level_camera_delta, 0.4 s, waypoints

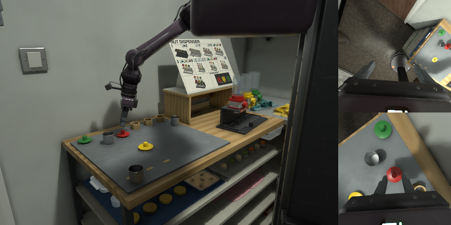R -209 338 954, -24 97 -5, -22 0 98, 40. L -365 -47 437, 0 100 0, 34 0 94, 110. Base. Camera 411, 0 30 96, 100 1 0

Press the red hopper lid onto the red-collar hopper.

R499538497500500500500 L500500500 B500500500
